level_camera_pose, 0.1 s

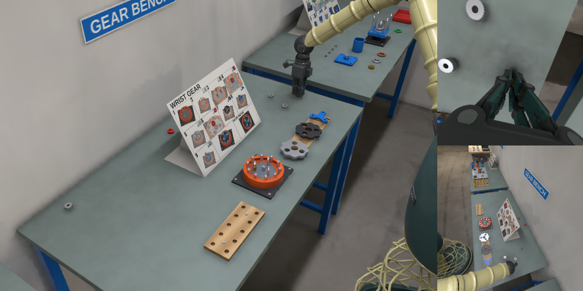R 364 991 1653, 0 100 0, 61 0 79, 7. Base. Camera 1019, 0 62 78, 100 1 0
R591748663500600500561500579007 B500500500

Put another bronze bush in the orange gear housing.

R591744663500600500561500579006
